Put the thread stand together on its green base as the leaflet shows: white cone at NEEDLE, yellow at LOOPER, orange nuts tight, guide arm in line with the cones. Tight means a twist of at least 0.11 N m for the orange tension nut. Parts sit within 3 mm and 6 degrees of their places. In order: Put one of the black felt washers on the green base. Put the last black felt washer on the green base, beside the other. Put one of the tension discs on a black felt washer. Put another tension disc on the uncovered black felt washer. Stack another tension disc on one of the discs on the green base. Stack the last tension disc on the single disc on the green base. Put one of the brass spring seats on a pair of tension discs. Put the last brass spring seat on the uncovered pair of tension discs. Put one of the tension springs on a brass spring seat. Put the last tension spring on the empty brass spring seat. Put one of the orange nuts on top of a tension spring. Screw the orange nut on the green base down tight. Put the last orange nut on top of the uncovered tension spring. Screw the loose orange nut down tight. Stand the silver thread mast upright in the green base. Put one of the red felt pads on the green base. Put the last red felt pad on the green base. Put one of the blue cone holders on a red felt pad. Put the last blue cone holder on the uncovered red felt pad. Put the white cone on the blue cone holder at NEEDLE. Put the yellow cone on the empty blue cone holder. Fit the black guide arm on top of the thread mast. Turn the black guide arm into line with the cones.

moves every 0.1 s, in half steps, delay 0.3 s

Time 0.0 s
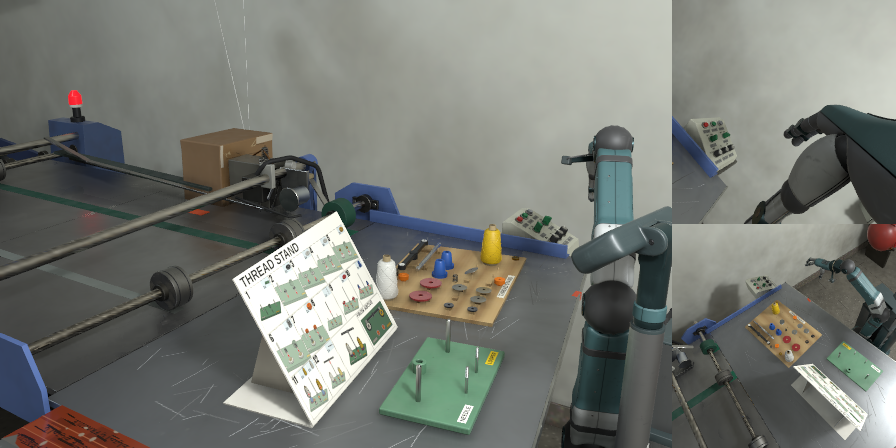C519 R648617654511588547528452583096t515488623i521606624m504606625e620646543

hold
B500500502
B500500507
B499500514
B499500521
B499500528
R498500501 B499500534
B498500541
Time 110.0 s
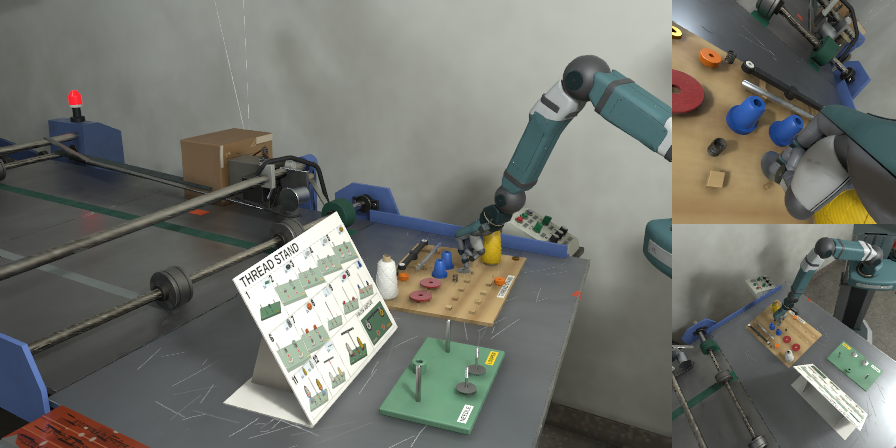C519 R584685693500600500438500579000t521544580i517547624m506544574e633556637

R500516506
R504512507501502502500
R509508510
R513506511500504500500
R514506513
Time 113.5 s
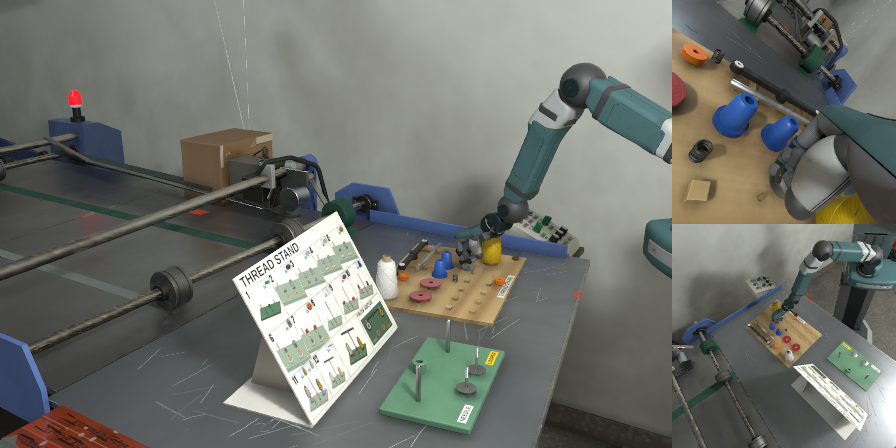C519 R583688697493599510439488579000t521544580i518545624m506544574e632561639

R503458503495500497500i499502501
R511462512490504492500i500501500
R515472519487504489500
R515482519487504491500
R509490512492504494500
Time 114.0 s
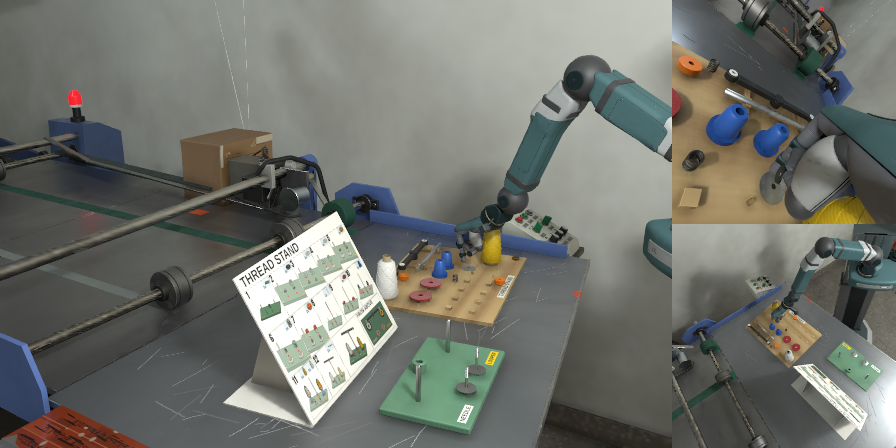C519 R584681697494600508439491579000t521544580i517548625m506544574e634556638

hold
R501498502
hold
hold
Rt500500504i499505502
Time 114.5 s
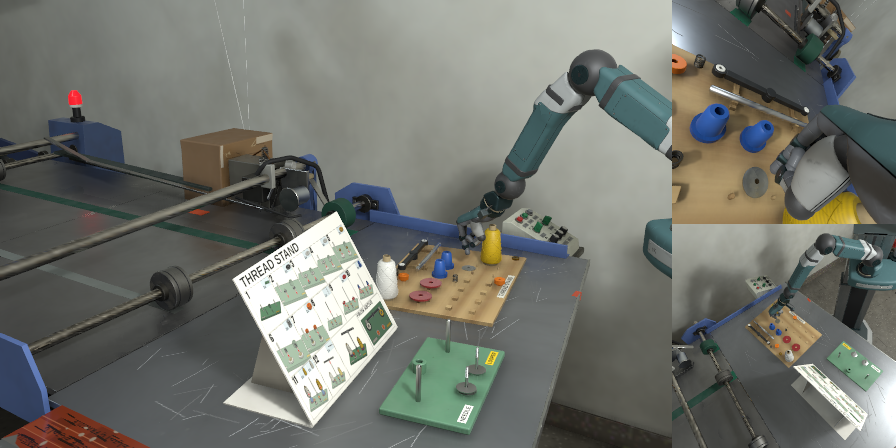C519 R586678700500600500441500581000t521544580i517548624m506544574e636554638

Rt499497521i498521505
Rt497478540i498541503
Rt496455539i499548498
Rt496450524i500539495
Rt497462506
Rt499481499
Rt500492498
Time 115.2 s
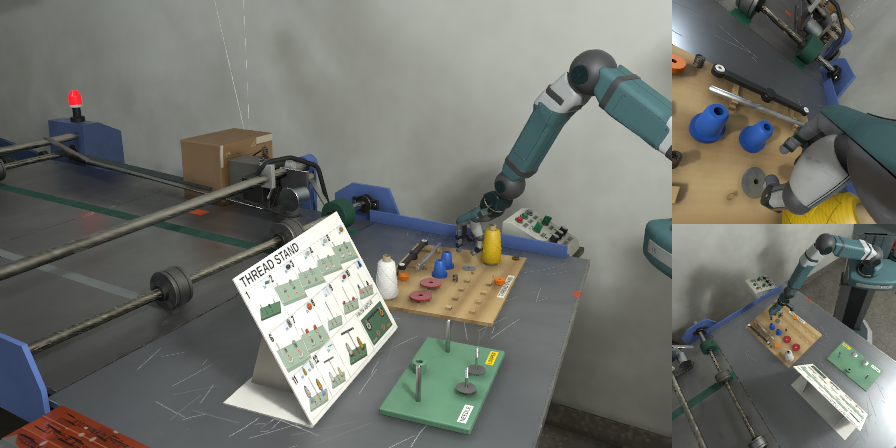C519 R586678700500600500441500581035t517517622i515589628m506544574e636554638

Rt500497499
hold
Rt500502500i500499500
R502504499t500514501i500489500
R502512499t500516500
R502516499t500515496
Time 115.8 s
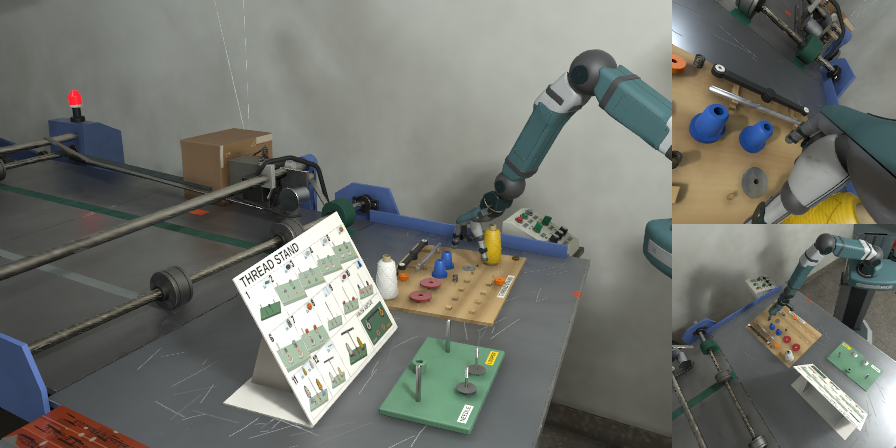C519 R586678700500600500441500581069t515488623i515601625m506544574e636554638

R502518499t500512489i500492488
R502516501t500512484i500489482
R504516499t501510486i501490483
R504518499t500505492i500498493
R502518499t499500499i499501500
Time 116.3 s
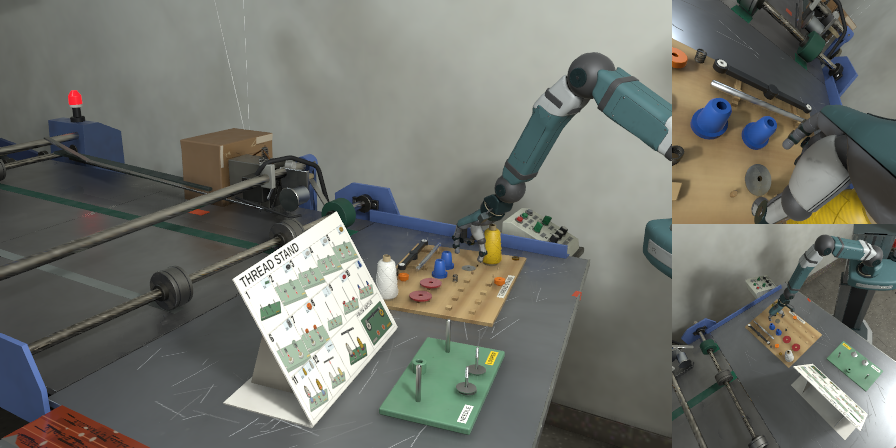C519 R587681700500600500441500581043t516507620i515588624m506544574e636555639

R500518500t500501499i500498499
R500516500
R500518500
R500518500
R500518500
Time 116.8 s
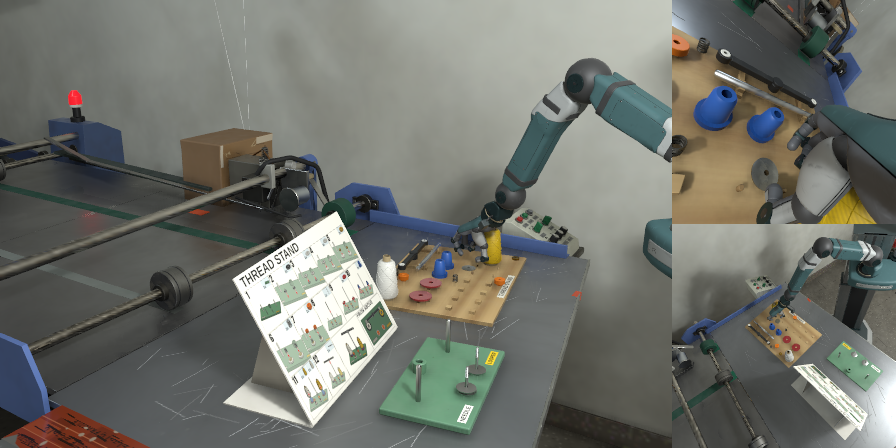C519 R587685700500600500441500581030t516516608i516579609m506544574e635559640

R500516500
R500516500
R500516500
R500512500
hold
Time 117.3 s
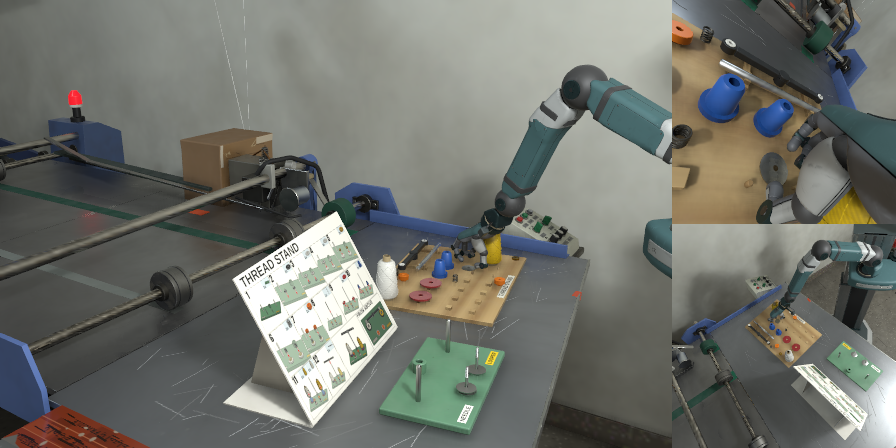C519 R587690700500600500441500581027t517518606i516576607m506544574e634562642

hold
Rt499501500i500498500
Rt500505500i500495501
hold
Ri501495500
Ri501495500
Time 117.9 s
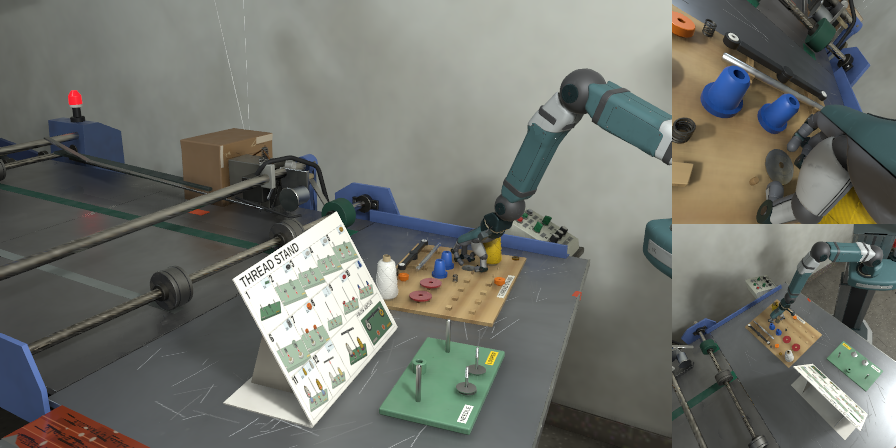C519 R587692700500600500441500581027t516518606i516575607m506544574e633564642

Ri501495500
Rt500497500i500499500
Rt500500499i500498499m500500499
Rt500502499m500500497
Ri500496499
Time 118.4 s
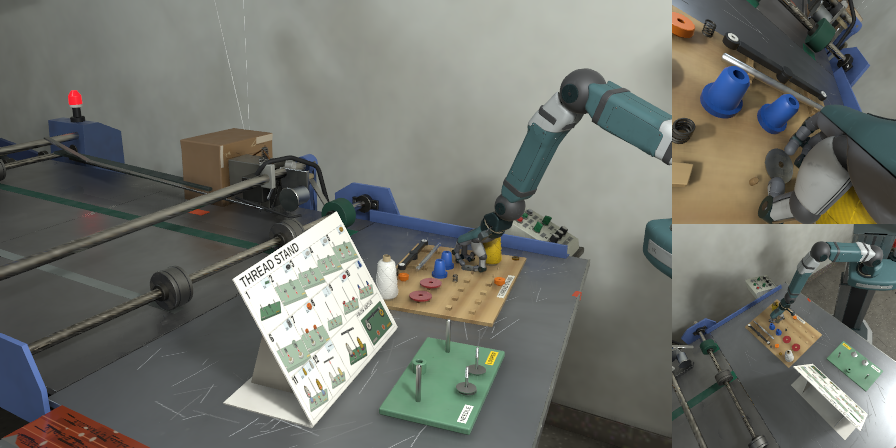C519 R587692700500600500442500581020t516522607i517569608m506544574e633564642

Rt500503500m500500497
Rm500500497
Rt500503499m500500497
Rm500500497
hold
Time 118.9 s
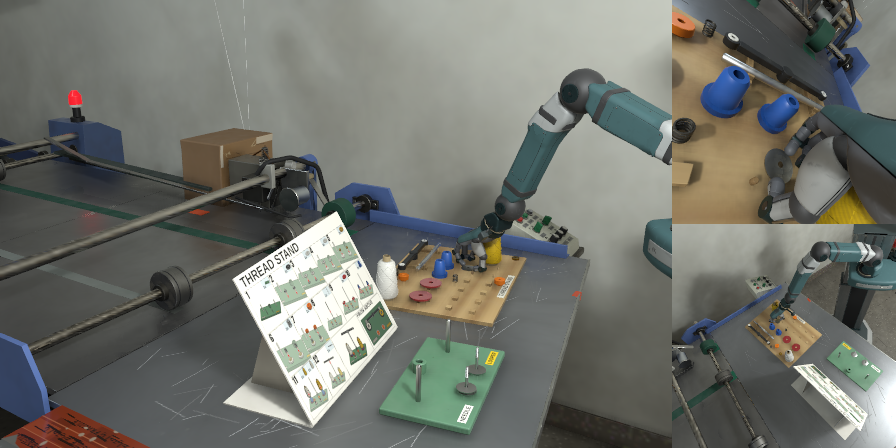C519 R587692700500600501441499581019t517522607i517568607m506544571e633564642

Rm500500497
hold
R500498500
R500492500
R499476498
R498460492
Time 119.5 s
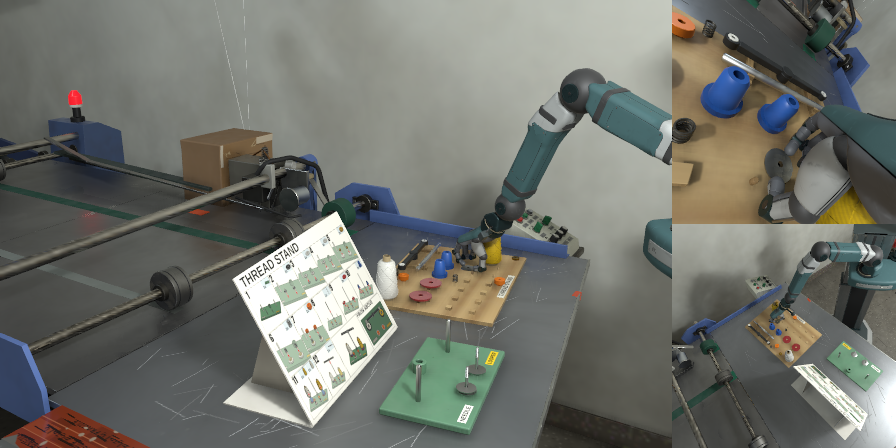C519 R587692700500600501441499581019t517523607i517569608m506544566e633564642

R495446472500496500500
R491440449500492500500
R486444423499488498500
R483454403498486499500
R482468391498484501500
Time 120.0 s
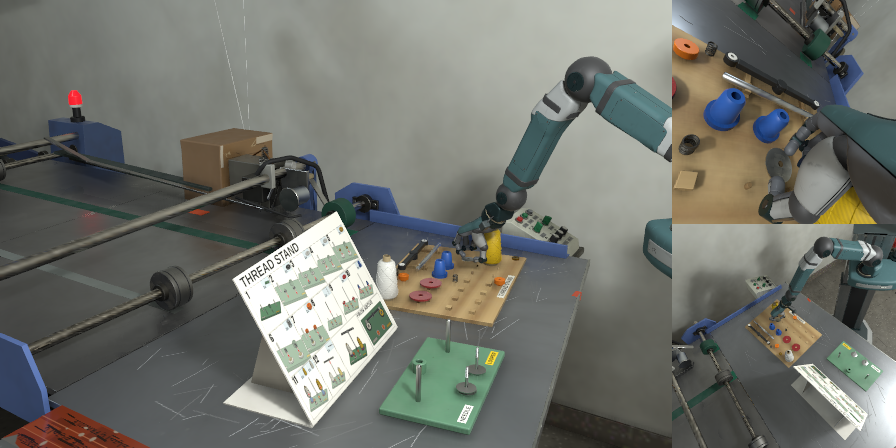C519 R587683696500600501440499580019t517523607i517569608m506544566e635557639

R478480386500482500500
R478488384500480500500
R478492384498480499500
R478494384498478499500
R477496382498476501500
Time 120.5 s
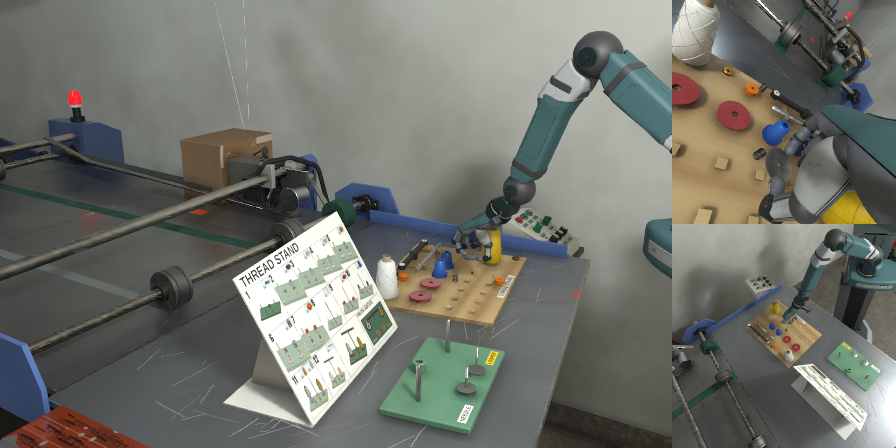C519 R583674671500600501429499571019t517523607i517569608m506544565e634543626

R477496382500476500500
R475496382498476501500
R477496380498474501500
R477496380498472501500
R477494380500472500500
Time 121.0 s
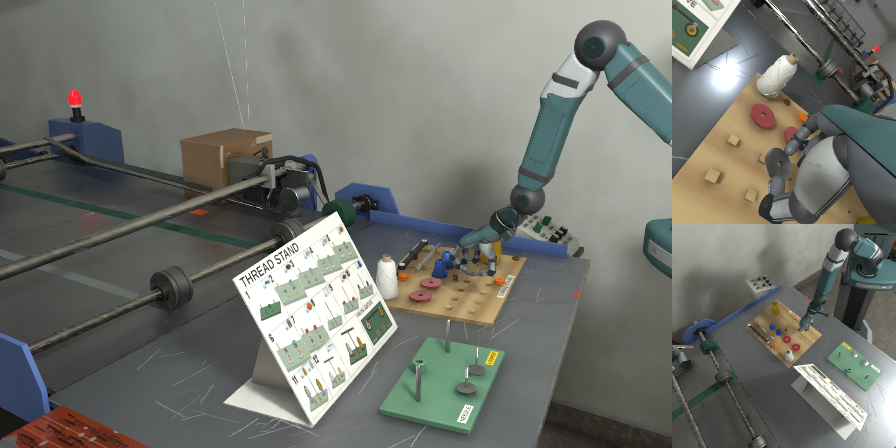C519 R578672642500600501416500555018t517523607i517569608m506544565e630537613

R477496380498472501500
R477496380498470501500
R477496380498470501500
R476494378498470501500
R478494378498470499500
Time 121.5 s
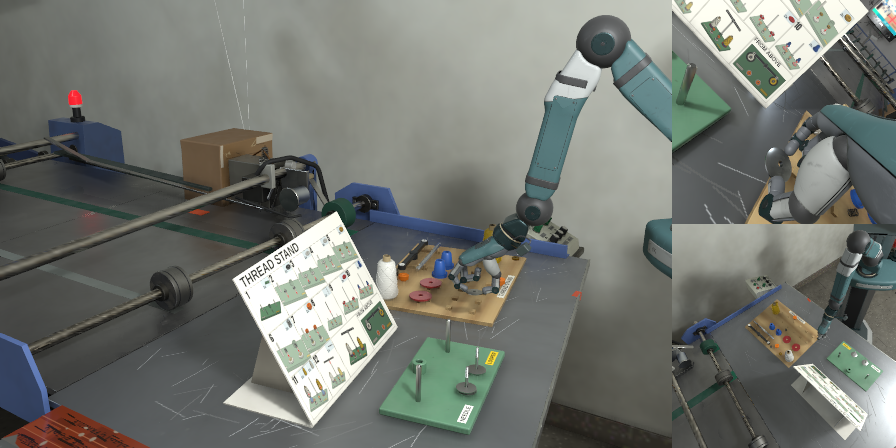C519 R573671612500600501406500533018t517523607i517569608m506544565e626534599

R478496378498470499500
R478496378498470501500
R480500383498472501500
R482506391498474501500
R485520417498480501500
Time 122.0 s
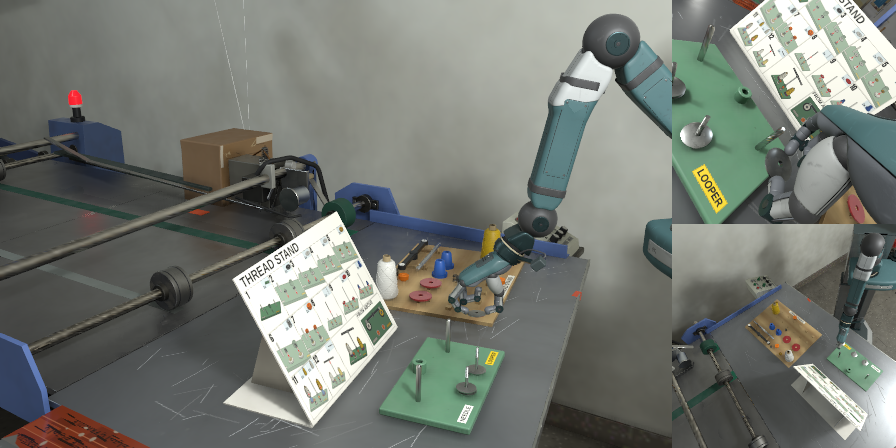C519 R568670583500600500400500507018t517523607i517569608m506544565e624533584

R490534447500488500500
R495530474t499501499i501495498m500501499
hold
hold
hold
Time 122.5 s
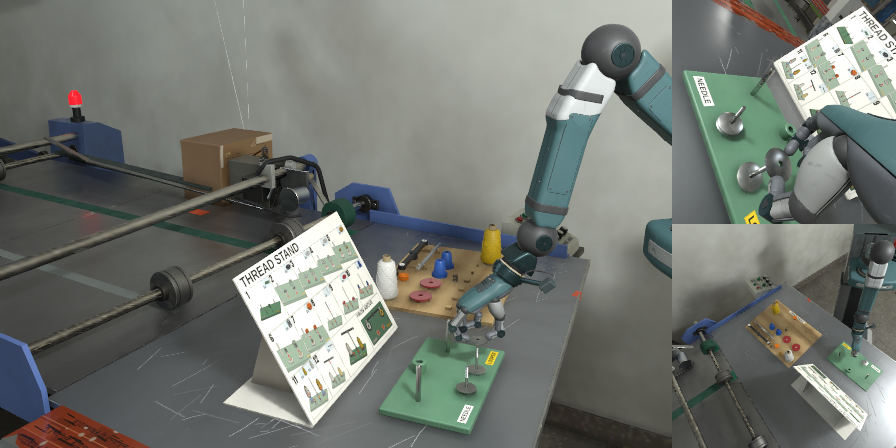C519 R565674563500600501401500489018t517523606i517569608m506544565e620537573

R499500498500500500500
hold
hold
hold
hold
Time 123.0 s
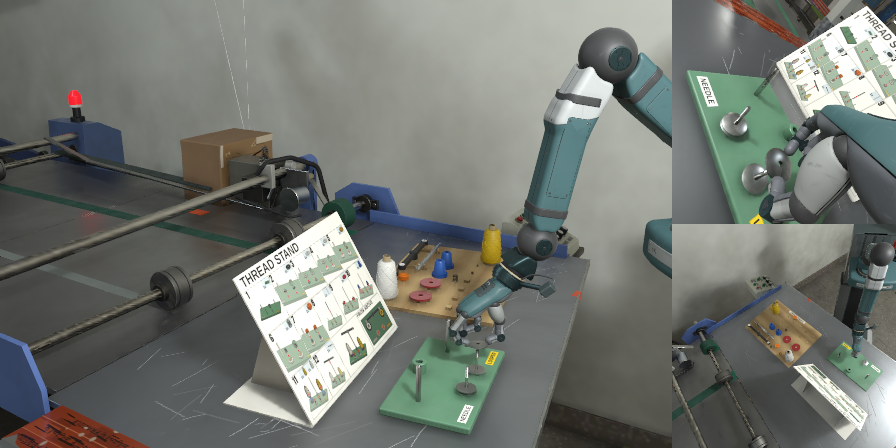C519 R565675562500600500401500489019t516523606i517569608m506545565e618538572

R501502502
R501506502
R500508500
R498508501
R500506500
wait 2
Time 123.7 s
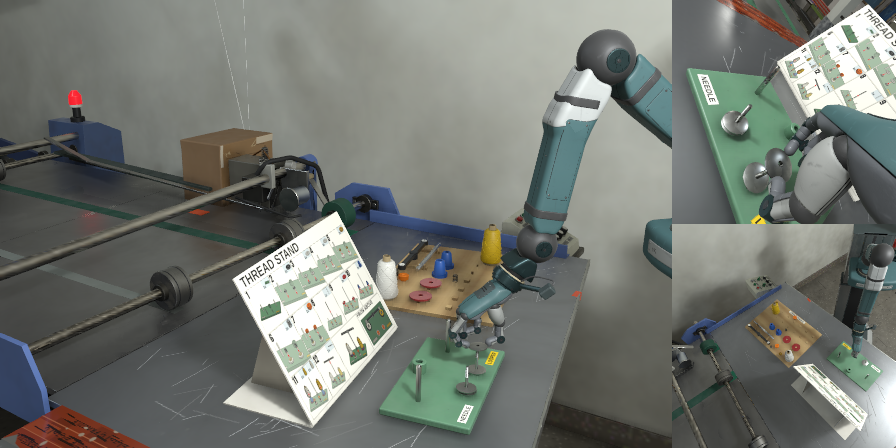C519 R565676562500600500401500489019t516523606i517569608m506545565e618539572

R502514501
R502528501
R502538499
R502540499
R502536501
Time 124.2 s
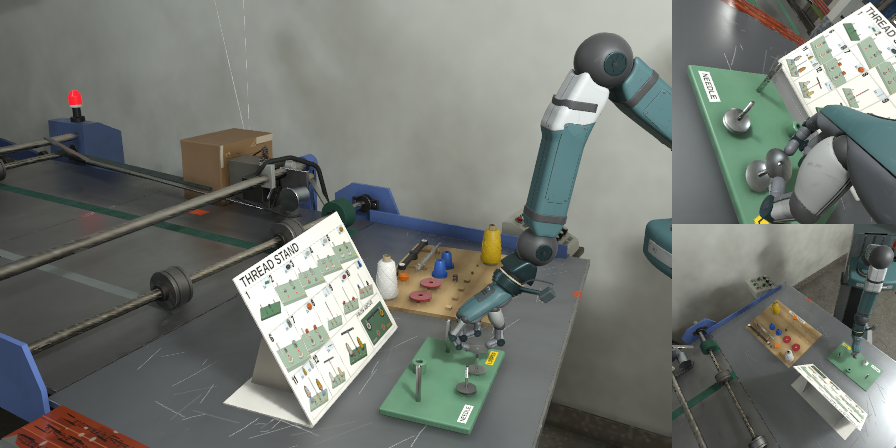C519 R565679562500600500401500489019t516523606i517569608m506545565e616540572

R502542501
R500532500t501501500
Rt501502500
Ri500498501
Rt500503500i500497500
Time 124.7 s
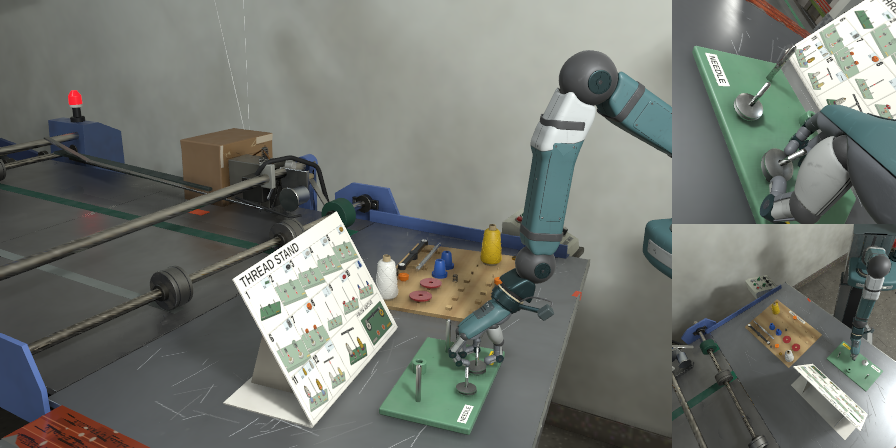C519 R565688562501600500401501489017t516523606i518566606m506545565e610548571

Ri500496499
hold
hold
hold
Rt500501499i500498500
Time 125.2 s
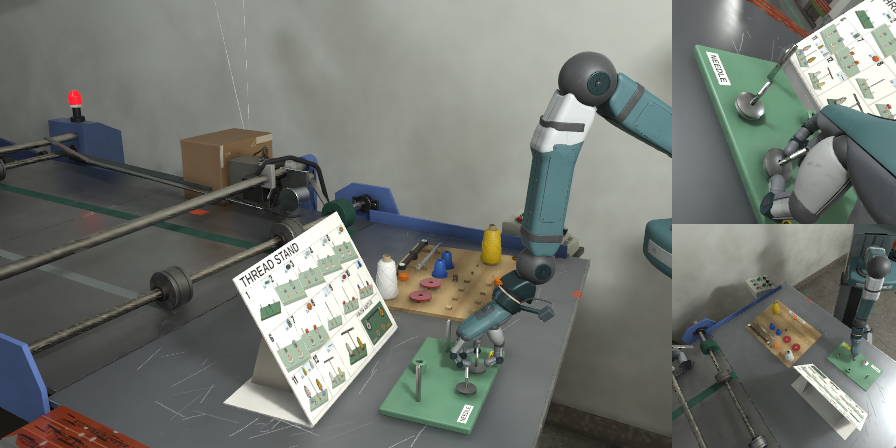C519 R565687562500600500401500489016t517525607i517566607m506545565e610548571

Rt500500499i500499500
Rt500498500i500502500
Rt499496500i499504500
Rt499492500i499510500m500499502
Ri499511501m500499505
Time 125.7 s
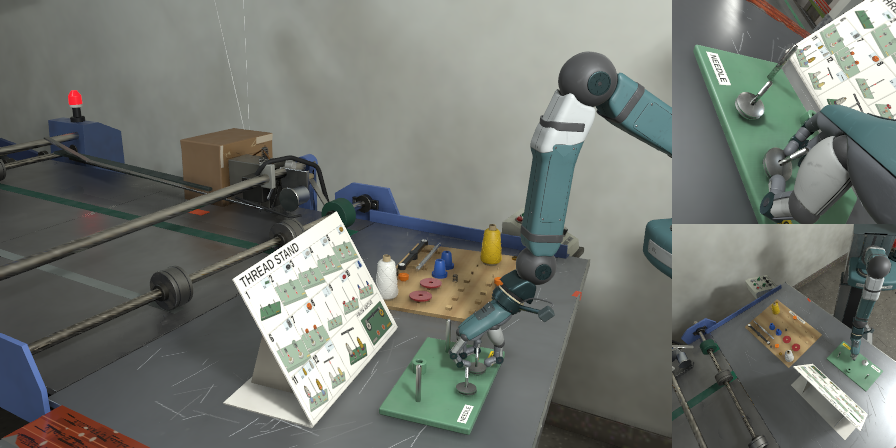C519 R565687562500600500401500489016t517525607i517566607m506545565e610548571

Rt500496500i498511501m500500506
Ri499505501m500500506
R501486502i500499500m500500505
R502458508500502500500
R509436527500506500500
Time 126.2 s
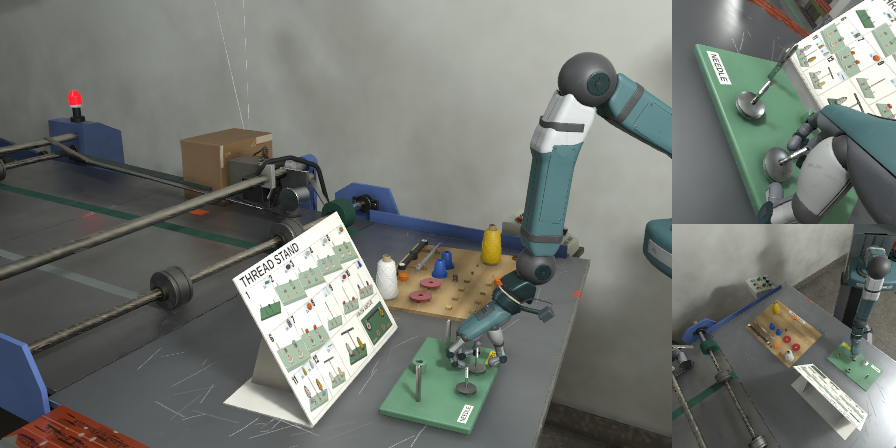C519 R566688562500600500401500489030t516517607i516579607m506544570e610548571

R520430555500514500500
R531438579500520500500
R535454594500524500500
R538468604500528500500
R540480607500530500500
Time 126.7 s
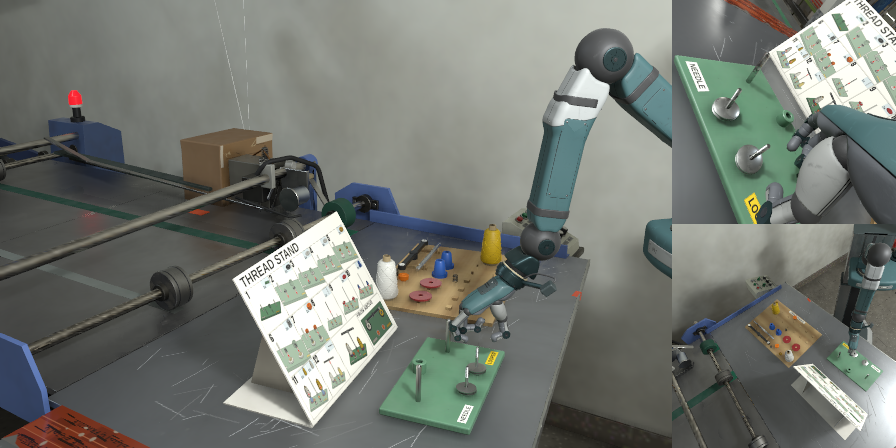C519 R568675570500600500400500496028t516517607i516576607m506544574e618539575

R541486611502530499500
R542490613501530498500
R542492613501532498500
R544492614502532499500
R542492615502532499500
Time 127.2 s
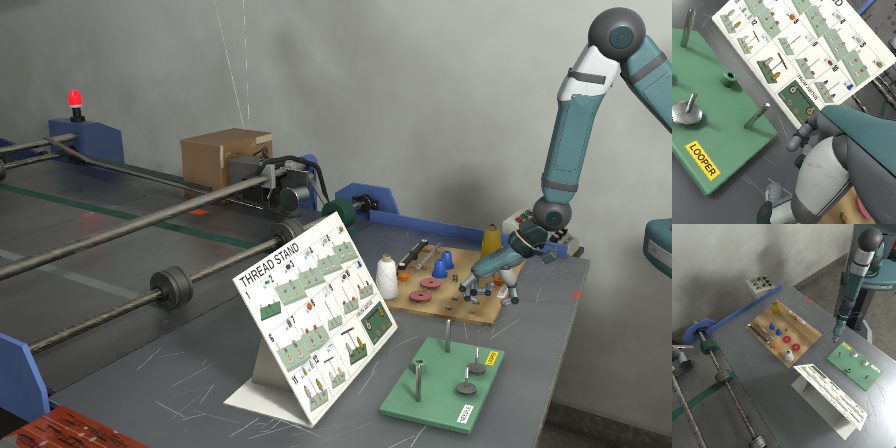C519 R578668595499600500402500521028t516517607i516576607m506544574e627530588

R542492615502534499500
R544494614502534499500
R544492614502532499500
R545492616502530499500
R544492614502530499500
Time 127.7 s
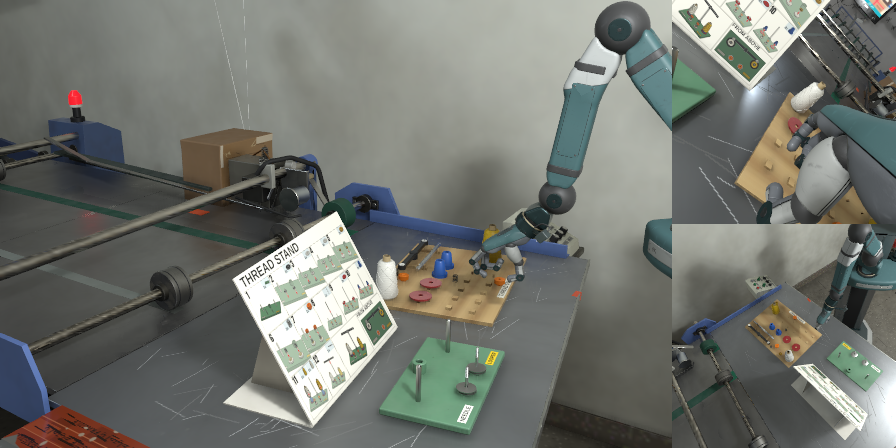C519 R588666623500600499412500548028t516517607i516576607m506544574e635528601

R546492614502530499500
R546492614502528499500
R547492616502528499500
R546494614500526500500
R546494612499524498500
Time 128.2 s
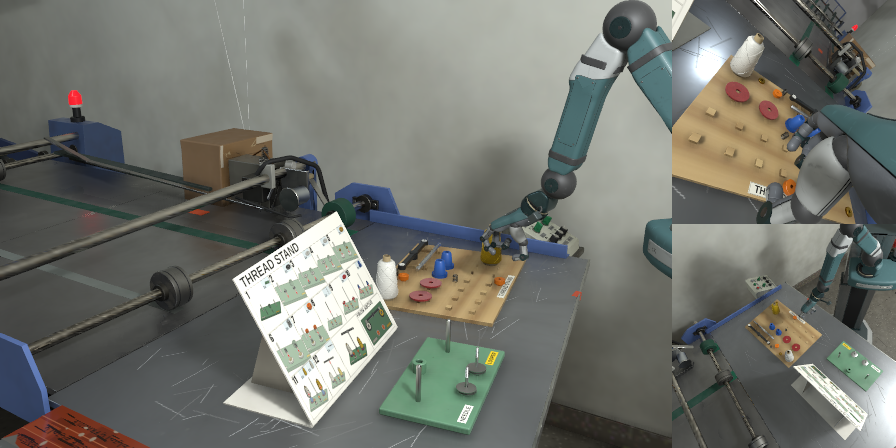C519 R598663651500600500428500570028t516517607i516576607m506544574e643528612

R546492614501522498500
R546492612502522499500
R548496612502522499500
R548500612502520499500
R547508610502518499500
